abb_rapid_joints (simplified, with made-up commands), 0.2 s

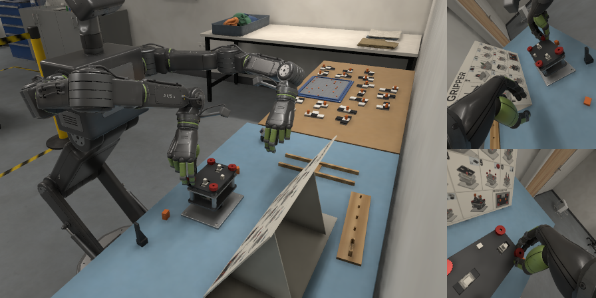R joints 109 16 -113 102 87 -102 152, 455 -111 130, 0 0 -100, 34 -94 0, 17, tips 15 31 124, 24 63 125, 6 63 125, -10 42 56, -22 42 51. L joints 92 25 -89 50 122 -74 -63, 609 122 161, 1 0 -100, -10 99 0, 29, tips 15 -25 124, 23 -69 125, 7 -70 126, -10 -40 66, -22 -39 60. Torso joints 376. Base. Camera 930 -748 673, -43 75 -50, 87 49 -2
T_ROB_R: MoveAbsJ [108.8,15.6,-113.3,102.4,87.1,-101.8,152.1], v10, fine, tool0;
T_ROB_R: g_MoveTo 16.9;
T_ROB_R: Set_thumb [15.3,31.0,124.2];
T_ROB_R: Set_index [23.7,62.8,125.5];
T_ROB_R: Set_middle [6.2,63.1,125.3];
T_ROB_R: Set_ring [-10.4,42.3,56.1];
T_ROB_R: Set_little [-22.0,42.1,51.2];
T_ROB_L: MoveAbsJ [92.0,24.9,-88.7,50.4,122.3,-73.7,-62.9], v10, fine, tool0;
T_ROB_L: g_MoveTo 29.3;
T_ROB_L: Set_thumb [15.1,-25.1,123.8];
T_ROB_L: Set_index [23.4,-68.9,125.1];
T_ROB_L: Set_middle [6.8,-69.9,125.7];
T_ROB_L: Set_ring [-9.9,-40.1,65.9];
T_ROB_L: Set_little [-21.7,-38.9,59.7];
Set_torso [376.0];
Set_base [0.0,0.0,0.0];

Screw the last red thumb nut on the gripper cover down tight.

T_ROB_R: MoveAbsJ [108.7,15.5,-113.2,102.4,87.1,-102.0,152.2], v10, fine, tool0;
T_ROB_R: g_MoveTo 3.2;
T_ROB_R: Set_thumb [15.5,32.1,123.6];
T_ROB_R: Set_index [23.8,62.5,125.0];
T_ROB_R: Set_middle [6.2,62.6,124.8];
T_ROB_R: Set_ring [-10.7,42.6,55.9];
T_ROB_R: Set_little [-21.3,41.2,51.8];
T_ROB_L: MoveAbsJ [92.0,25.0,-88.7,50.5,122.3,-73.7,-62.8], v10, fine, tool0;
T_ROB_L: g_MoveTo 29.1;
T_ROB_L: Set_thumb [15.3,-25.4,123.8];
T_ROB_L: Set_index [23.4,-68.6,125.1];
T_ROB_L: Set_middle [6.7,-70.5,125.7];
T_ROB_L: Set_ring [-9.9,-40.2,65.1];
T_ROB_L: Set_little [-21.3,-39.4,59.4];
